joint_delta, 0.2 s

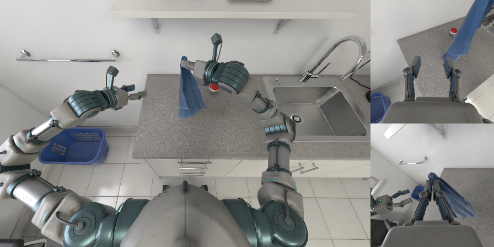R joints 78 26 -43 116 52 -76 63, 542 -1 1300, 72 60 -35, 43 -78 -46, 2. L joints 86 71 -64 130 73 -55 35, 496 199 1203, 72 -46 -52, -53 -85 3, 54. Torso joints 389. Base. Head 0 60. Camera 68 2 1676, 50 0 -87, 0 -100 0

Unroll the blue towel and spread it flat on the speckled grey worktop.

R500476501500458462591498 L447533489527469583477501 B500500500 E500500
